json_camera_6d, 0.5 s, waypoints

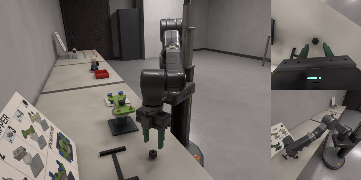R 63 182 629, 5 93 36, 76 20 -62, 50. Base. Camera 1323, -5 -94 -35
{"arm": {"position": [0.063, 0.182, 0.629], "rotation": [0.653, -0.303, 0.694, 0.755, 0.197, -0.625], "gripper": 0.050}, "base": [0.000, 0.000, 0.000]}

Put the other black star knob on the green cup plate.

{"arm": {"position": [0.063, 0.224, 0.647], "rotation": [0.644, -0.301, 0.704, 0.764, 0.193, -0.616], "gripper": 0.050}, "base": [0.000, 0.000, 0.000]}
